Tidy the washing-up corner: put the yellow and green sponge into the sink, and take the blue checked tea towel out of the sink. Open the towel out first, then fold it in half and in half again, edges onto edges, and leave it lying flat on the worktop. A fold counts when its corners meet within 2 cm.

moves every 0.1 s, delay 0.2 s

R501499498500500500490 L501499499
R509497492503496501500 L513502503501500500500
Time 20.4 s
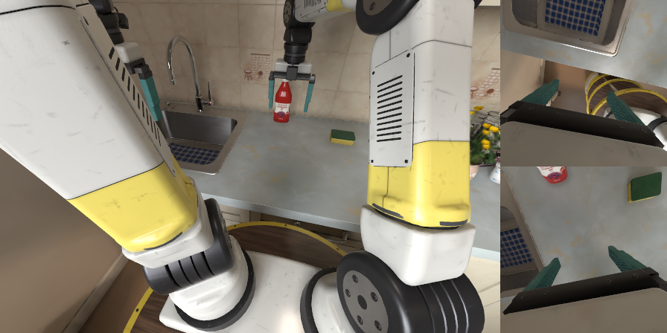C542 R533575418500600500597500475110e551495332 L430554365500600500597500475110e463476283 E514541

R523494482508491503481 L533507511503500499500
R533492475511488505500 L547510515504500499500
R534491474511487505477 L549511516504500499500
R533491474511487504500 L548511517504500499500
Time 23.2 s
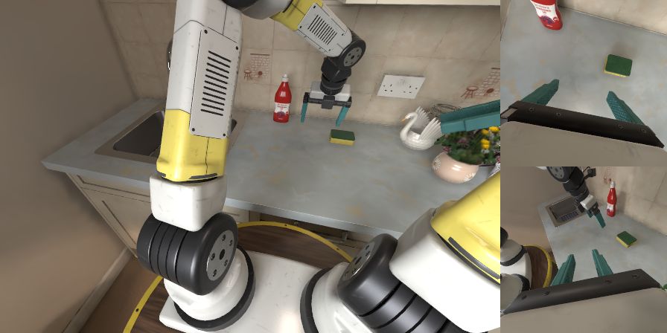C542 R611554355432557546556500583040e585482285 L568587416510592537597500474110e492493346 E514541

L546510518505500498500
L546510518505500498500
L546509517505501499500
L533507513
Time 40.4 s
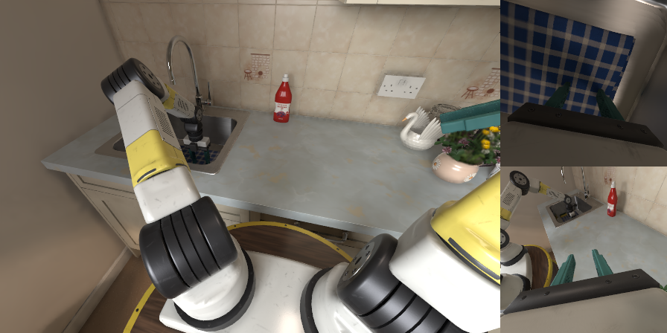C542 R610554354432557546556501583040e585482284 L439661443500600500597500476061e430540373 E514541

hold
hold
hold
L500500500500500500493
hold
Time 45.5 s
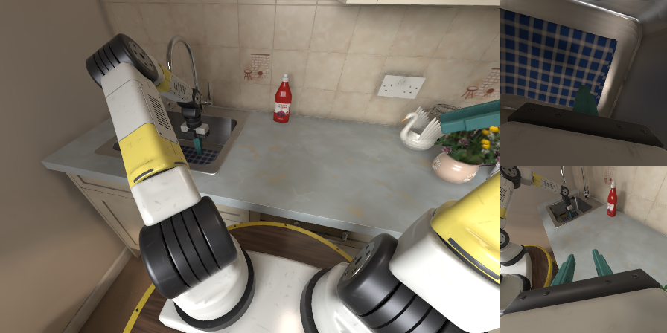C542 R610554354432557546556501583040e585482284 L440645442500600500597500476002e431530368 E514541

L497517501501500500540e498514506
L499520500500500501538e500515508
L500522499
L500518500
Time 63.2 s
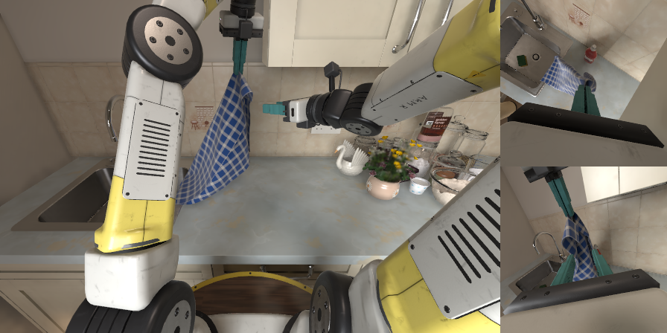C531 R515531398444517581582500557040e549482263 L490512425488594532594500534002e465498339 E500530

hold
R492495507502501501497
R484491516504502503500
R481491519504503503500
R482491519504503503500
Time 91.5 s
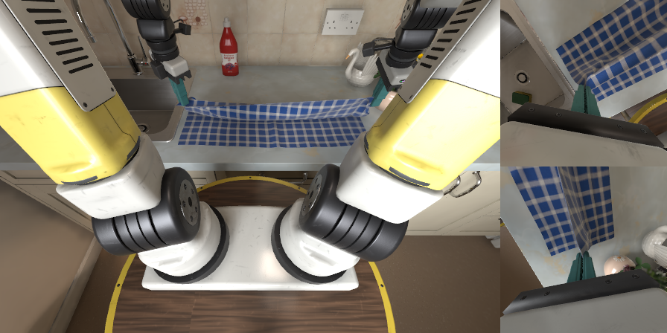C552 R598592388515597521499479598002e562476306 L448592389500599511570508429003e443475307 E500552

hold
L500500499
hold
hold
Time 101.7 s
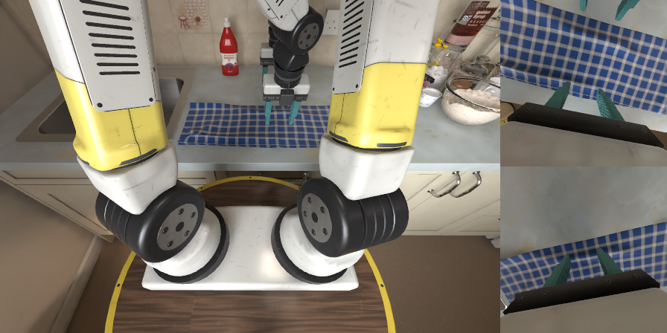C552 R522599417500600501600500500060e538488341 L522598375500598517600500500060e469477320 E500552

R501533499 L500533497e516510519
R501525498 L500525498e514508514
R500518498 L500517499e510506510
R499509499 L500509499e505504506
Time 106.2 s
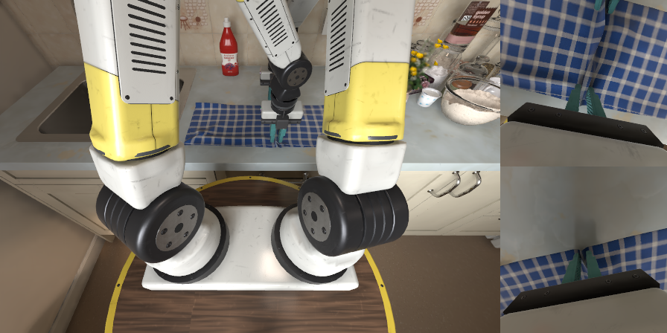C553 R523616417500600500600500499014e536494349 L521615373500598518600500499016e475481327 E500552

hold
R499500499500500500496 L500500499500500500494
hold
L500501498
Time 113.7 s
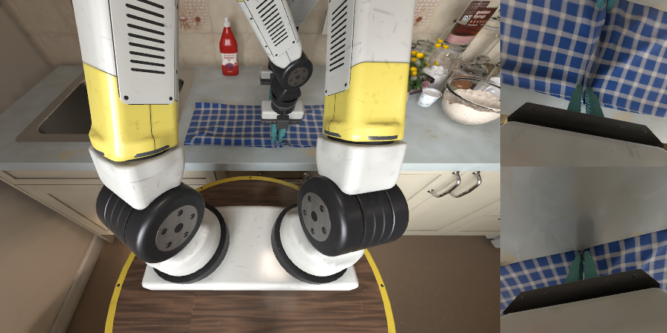C553 R523615418500600500600500499006e536493348 L522615373500598517600500499011e475481327 E500552

R500496499 L500496499
R500496499 L500496500
R499496500 L499496499
R499497500 L499497499
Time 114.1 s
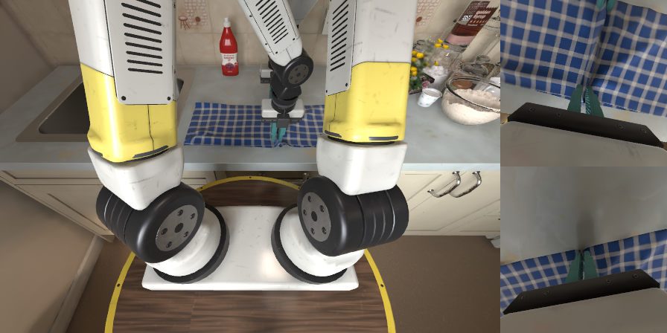C553 R523614418500600500600500499006e537493348 L522613373500598517600500499011e474481326 E500552

hold
R500499499
hold
R500498499 L500498499
R500492499 L500492499
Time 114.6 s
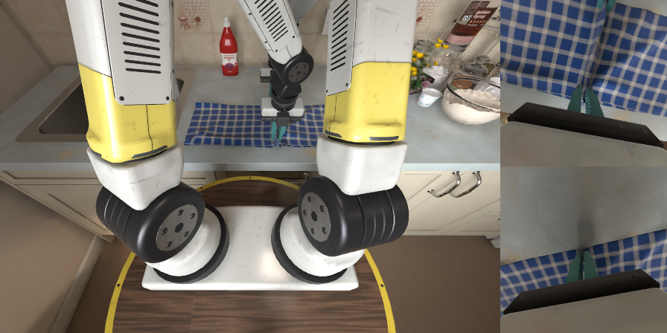C553 R523613418500600500600500499006e537493348 L521613373500598517600500499011e474480325 E500552

R500484499 L500485499
R499475499 L500476498
R499469499 L500468499
R500466499 L499465499
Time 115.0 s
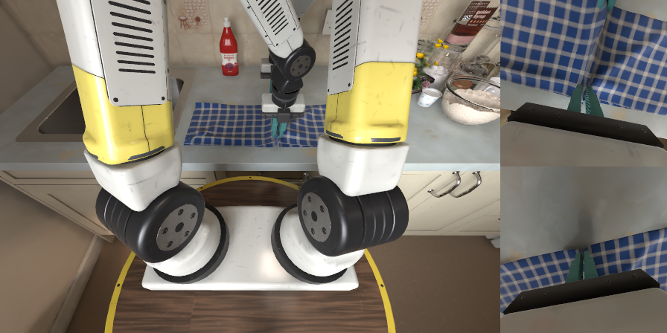C553 R523607418500600500600500499006e537491345 L522606373500598518600500499011e470479322 E500552

R500468499 L499468499
R500480499 L500481499
R500493499 L500494499
hold
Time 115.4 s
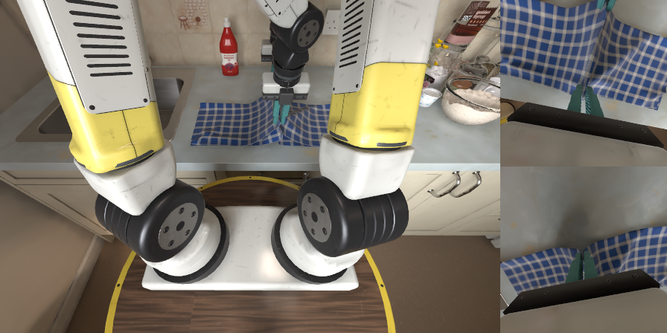C552 R523594418500600501600500499006e538487340 L521594373500598518600500499011e465476316 E500552

hold
hold
hold
R499499498 L500499499
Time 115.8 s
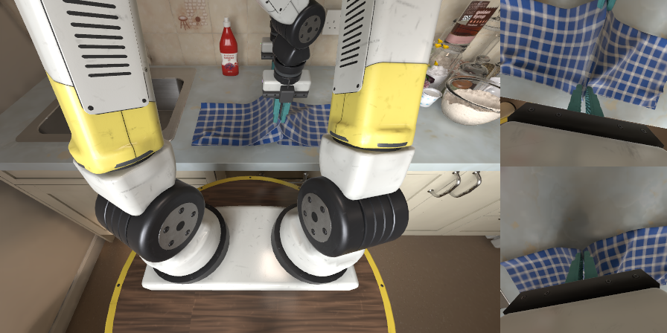C553 R523594418500600500600500499006e538487340 L521594373500598517600500499011e465476316 E500552

hold
hold
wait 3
R499513499 L500514499
R499528499 L500529499
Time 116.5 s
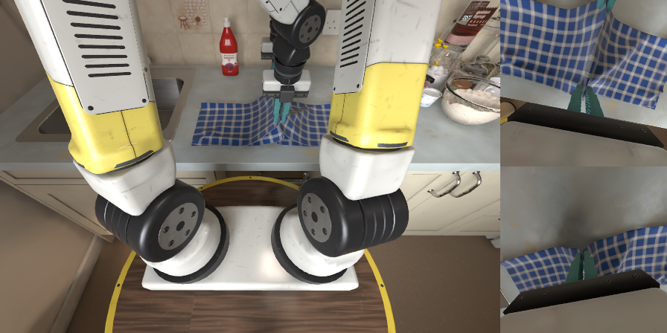C553 R522594418500600500600500499006e538487340 L521594373500598517600500499011e465476316 E500552

R500534500 L500535499
R501530499500500500514 L500531499501500500510
R500518499 L499519498501500500509
R500506499501500500534 L500506498500500499529
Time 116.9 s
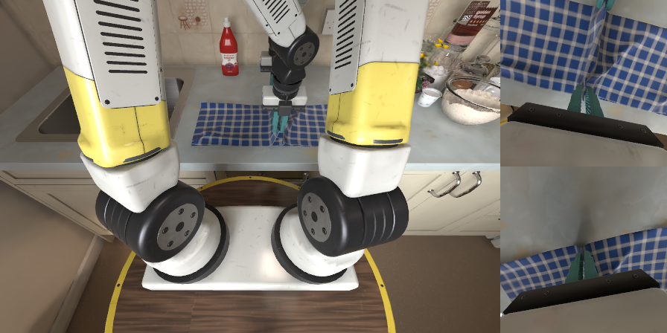C553 R522608418500600500600500499006e537491345 L522608373500598517600500499011e471479323 E500552

R499500499 L499500498
R499496499 L499497499
R500479499 L499479499
R502461498500499500500 L499462500500502500500
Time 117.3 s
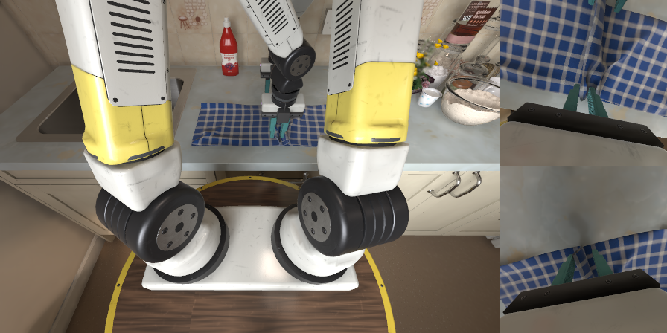C553 R522609418500600500600500499040e537491346 L521609373500598517600500499020e471479323 E500552

R505462495500492500500 L494463501500508501500
R510474494500485500524 L488475503499515502540
R517486492499482500500 L483486506498518502540
R521493489499481500532 L479492507498518502538
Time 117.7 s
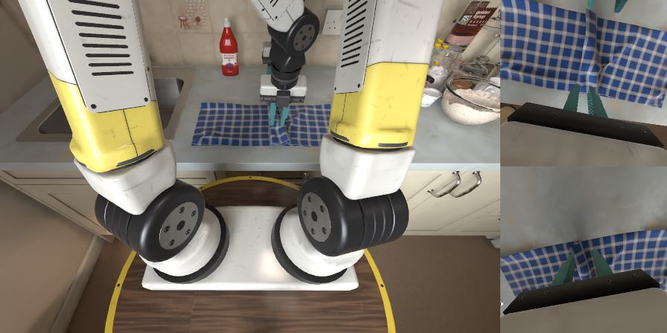C552 R525595417500600501599500511040e540486339 L519595374501599517599501487035e464476316 E500552

R522497487500481500500 L477497507498519502500
R523500487500481500526 L476500507498519502508
R523501488500482500500 L475501507499518501500
R523500488500482500508 L476501507499518501508
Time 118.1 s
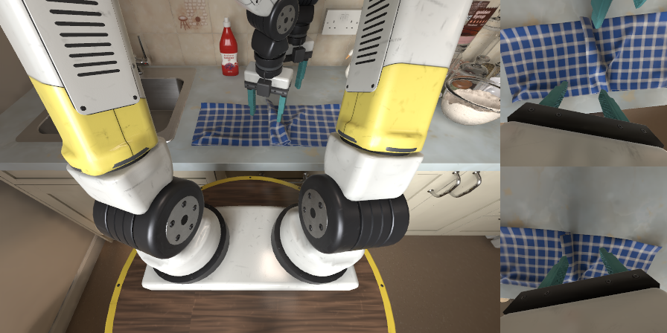C552 R535593412500600500592500539081e547484334 L509593377503599513591503460081e458476315 E500552

R523500487500481500500 L476500507498519502500
R523500488500481500508 L476500508498519502509
R522500488500482500500 L476501507499518502500
R522500488500482500508 L476501507499518502508
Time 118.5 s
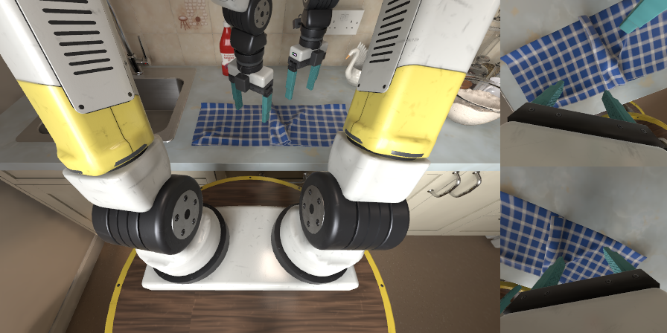C553 R545594407499600500577500563097e552483330 L499594381504599510576503436098e453476315 E500552

R523500487500481499500 L476500507499519502500
R523501488500481499500 L475501507499519502500
R523501488500482500500 L475501507498518502500
R523500488500482500500 L476500507498518502500
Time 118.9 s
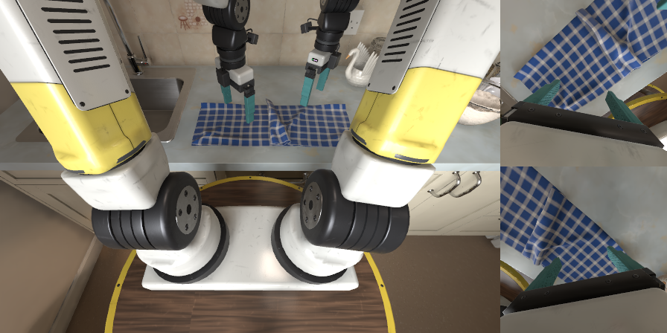C553 R555594402500600500556500583105e556481325 L488594384504600507555503417106e450477316 E500552

R523500488500482500500 L477500507499518502500
R523500487500481500500 L476501507499519502500
R523500487500481500500 L476501507499519502500
R523500488500482500500 L476500507499518502500
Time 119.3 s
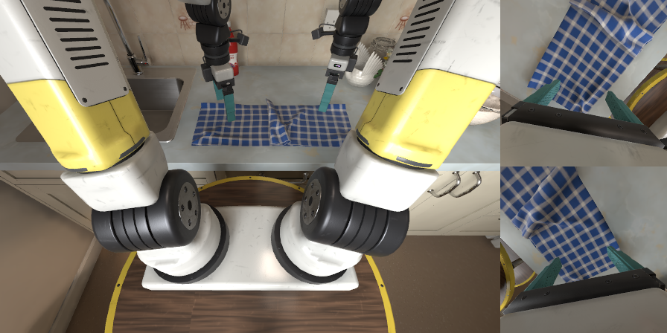C553 R565595397499600500531500595105e560481321 L478595388503600503530502405106e447478318 E500552

R523501488500482500500 L476500508498518502500
R521501488500483500500 L477501507498517502500
R513500492500489500500 L485500504499511501500
hold
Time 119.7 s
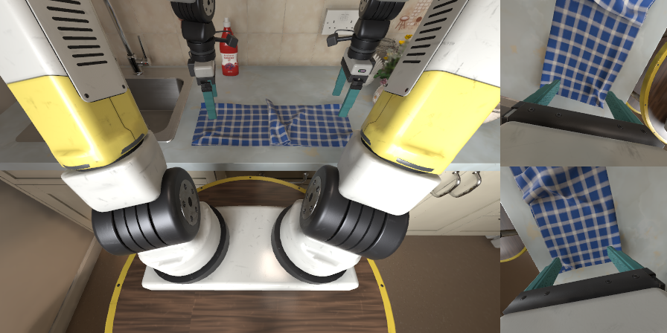C553 R575595392499600500504500600105e563480318 L467595392501600499503499400106e443479321 E500552

hold
hold
R509515505 L489515505
R517530511 L479530510
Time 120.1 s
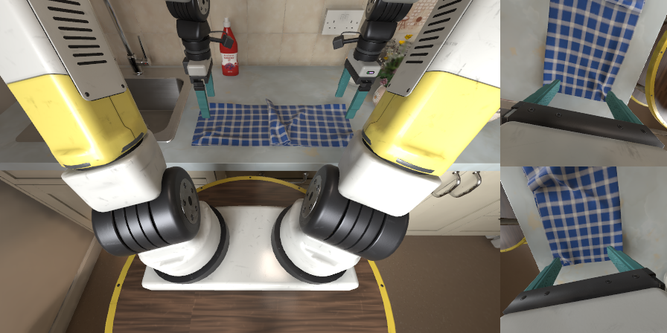C553 R576595391499600500500500600105e564480318 L466595392501600499499499400106e443480321 E500552

R517538512 L479538511
R513538508 L483537508
R508531503 L490531503
R503522500501500499500 L496523500
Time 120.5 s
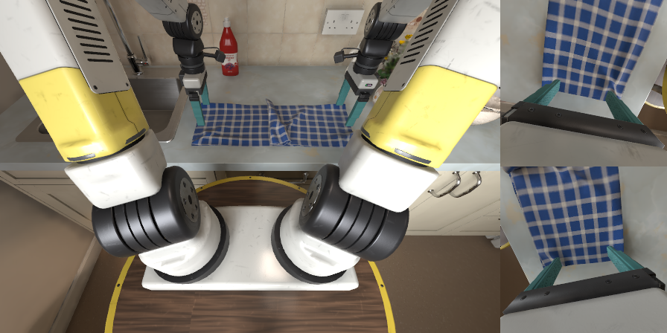C553 R583611396499600499500501600105e569487329 L458610397501600499499499400106e439485332 E500552

R506511499 L494512499501500501500
R510503499 L490503499
R513503499 L487503499
R513503499 L486503499
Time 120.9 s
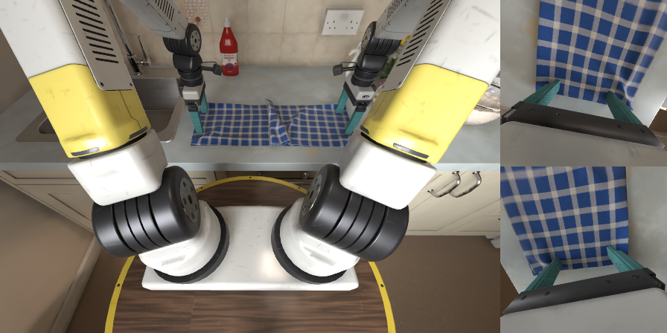C552 R586616396500600500500500600105e571489332 L455616397500600500499500400106e438487335 E500552

R513503498 L486503499
R513503498 L486503498
R513503498 L486503498
R512503498 L487503498
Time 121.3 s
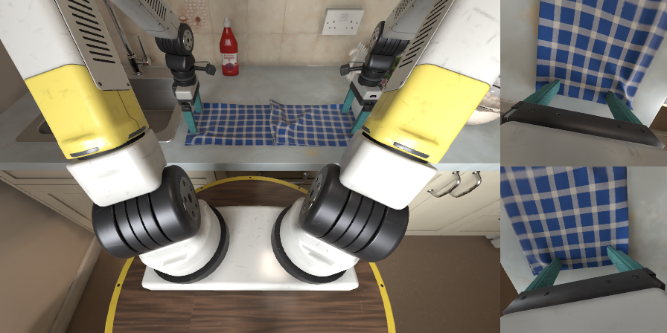C552 R591616397500600500500500600105e573490332 L450616397500600500499500400106e436487334 E500552

R508503498 L491503498
hold
hold
hold
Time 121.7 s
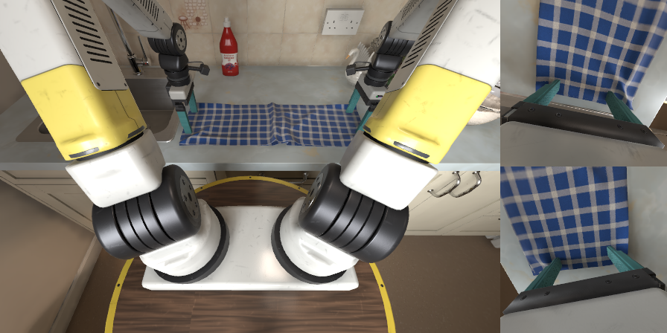C552 R595616396500600500500500600105e575491332 L446616397500600500499500400106e435487334 E500552

hold
R502503498500498500500 L497503498500502500500
R505504498500496500500 L494503498500504500500
R506504498500495500500 L493503499500504500500
R505504498500496500500 L494503499500504500500
R504504498
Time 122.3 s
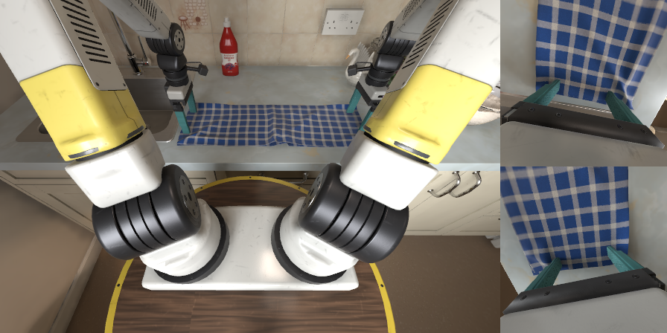C552 R596616396500600500495500600105e575491332 L445616397500600500495500400106e434488334 E500552

R502504498500499500500 L498503498500501500500
hold
hold
R500487498500503500500 L500487498500497500500
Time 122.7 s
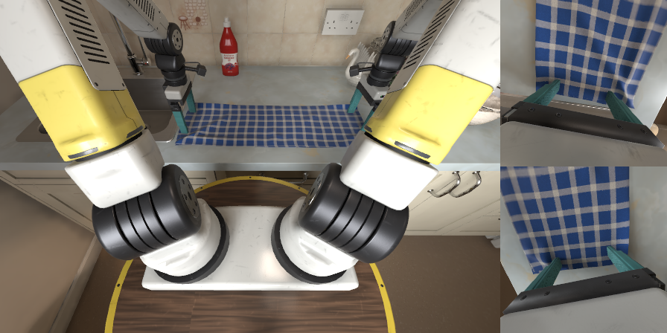C552 R597616396500600500494500600105e576491332 L444616398500600500493500400106e434488334 E500552

R498471499500507500500 L502471498500493499500
R492466500500512500500 L508466497501489499500
R485472501500515500480 L513471495502485499479
R478482505500517500500 L521481493502483498500
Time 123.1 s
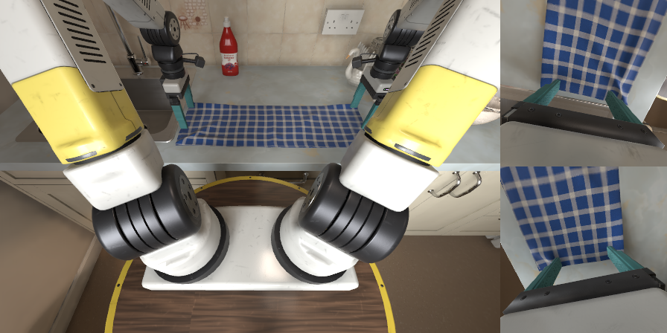C553 R596606396500600500504500600105e573487328 L446607397501600501503500400106e436484327 E500552

R473490507500517500473 L527490491501483498472
R470495507500517500500 L529496490501483498500
R470497506500517500491 L530497491501483498491
R470497506500517501500 L530498490501483498500
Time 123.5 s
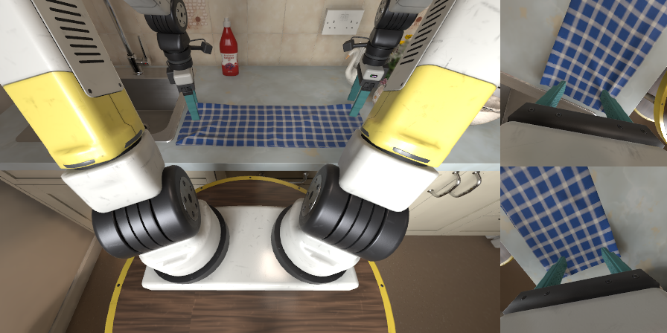C553 R584601399500600500530500595078e567485327 L456601394503600504529503404078e440480322 E500552

R469498507500517501494 L530498490501483499493
R469498507500517500500 L530498490501483499500
R470498507500517500493 L530498490502483498493
R470498507500517500500 L530498490502483498500
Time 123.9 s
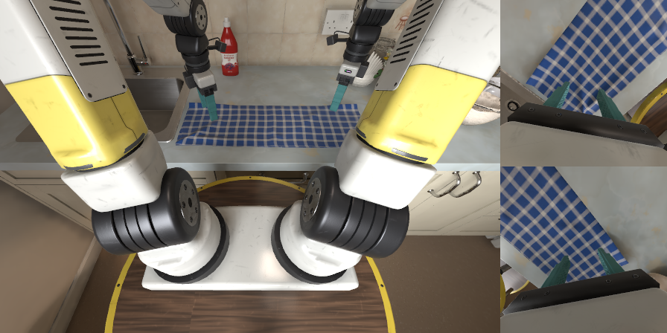C553 R571600403500600500554500584065e561484329 L470600390503600506553503415064e445478319 E500552

R469497507500517500493 L529497490501483498493
R469497507500517500500 L529497491501483498500
R470498507500517500495 L530498490502483498496
R470498507500517500500 L530498490502483498500
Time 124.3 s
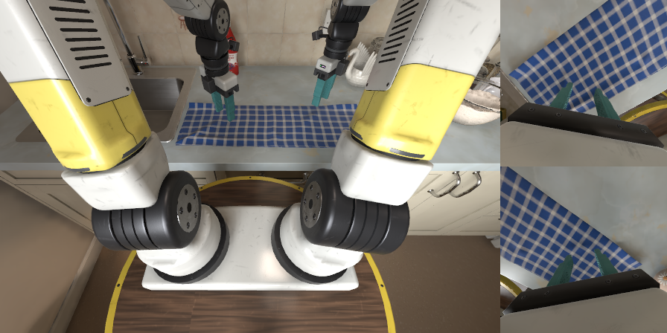C553 R558600406500600500574500568051e556484332 L483600386504599509573504432050e450477317 E500552

R470498507501517500500 L530498490501483498500
R470498507501517500500 L530498490501483498500
R470498507500517500500 L530498490501483498500
R469497507500517500500 L530498491502483498500
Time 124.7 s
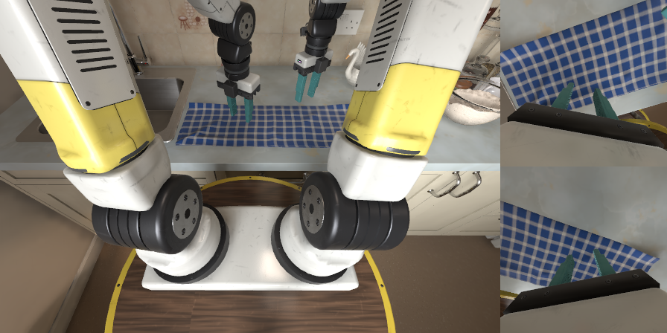C553 R545599410500600501589500546046e550485334 L496599382503599513588503453046e455476316 E500552

R469497507500517500500 L530498491502483498500
R470498507500517501500 L530497490501483498500
R470498507500517501500 L530497490501482498500
R470498507500517500500 L530498490502483498500
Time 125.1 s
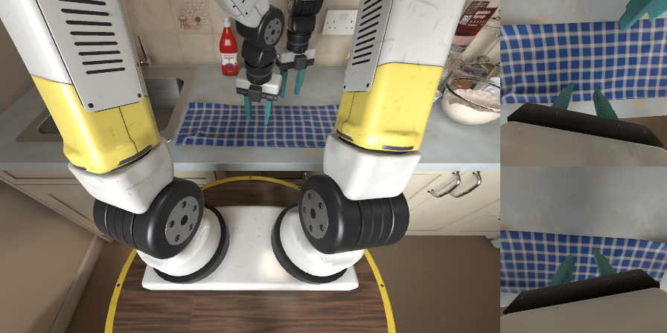C553 R532598414500600500598500521046e543486338 L509598378502599515597502477046e461476317 E500552

R472498506501516500500 L527498490502484498500
R483499503501510500500 L516499494501490499500
R494499501
R499499500 L501500499
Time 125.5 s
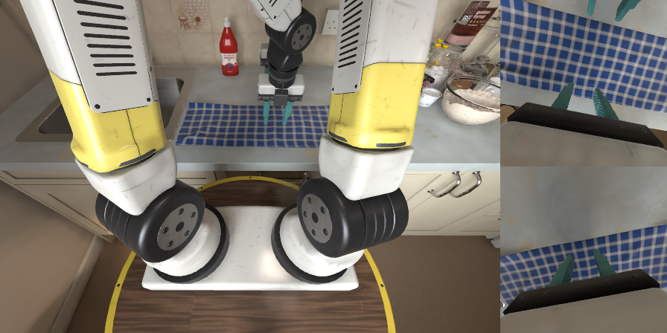C553 R521598416500600500600500499046e537487340 L520598375500598518600500499046e467477317 E500552

hold
R500501499500500500500 L500502498
R502515499500501500500 L498514498500501500500
R504529499500502500500 L496528497500502500500
R504535499500503500500 L497534497500503500500
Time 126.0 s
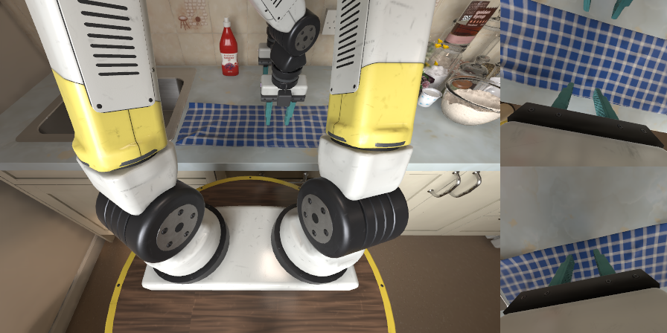C552 R521599417500600501600500499046e536488341 L521599375500598518600500499046e468477319 E500552

R503532499500503500500 L498532498500503500500
R501525499 L499525498
R500517499500501500500 L499517499500501499500
R499508498 L500508499e501504509
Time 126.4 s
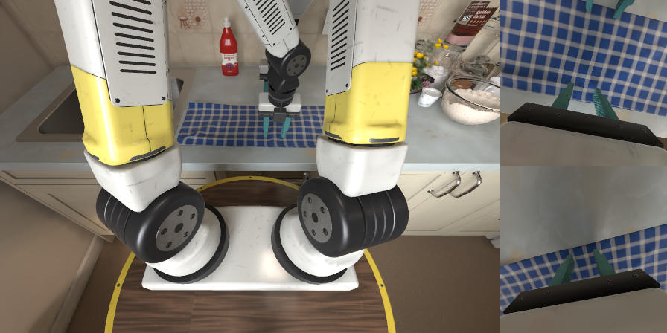C553 R522613417500600500600500495046e535493347 L519613374500598517600500495046e474480325 E500552

hold
R500503499
hold
hold
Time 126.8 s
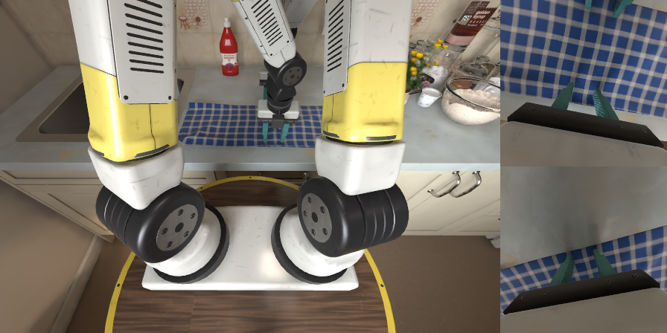C552 R522616417500600500600500494046e535493349 L519615374501598517600500494046e474481327 E500552

R500503499500500500490 L500504499500500500490
hold
hold
hold
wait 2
